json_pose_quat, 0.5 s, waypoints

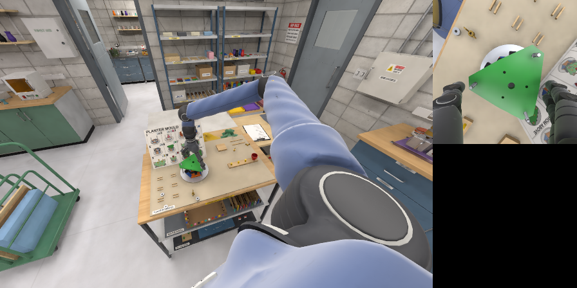R 732 -401 1006, 0 -1 -100, 99 11 0, 152, tips 0 -93 176, 15 92 177, -15 91 178. Base. Camera 121 -65 1739, 57 -50 -65, -66 -75 0
{"arm": {"position": [0.732, -0.401, 1.006], "rotation": [0.004, 0.666, 0.746, -0.006], "gripper": 0.152, "thumb": [0.000, -0.093, 0.176], "index": [0.015, 0.092, 0.177], "middle": [-0.015, 0.091, 0.178]}, "base": [0.000, 0.000, 0.000]}

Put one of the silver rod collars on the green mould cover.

{"arm": {"position": [0.722, -0.394, 1.030], "rotation": [0.002, 0.666, 0.746, 0.000], "gripper": 0.136, "thumb": [0.000, -0.079, 0.177], "index": [0.015, 0.078, 0.178], "middle": [-0.015, 0.077, 0.178]}}
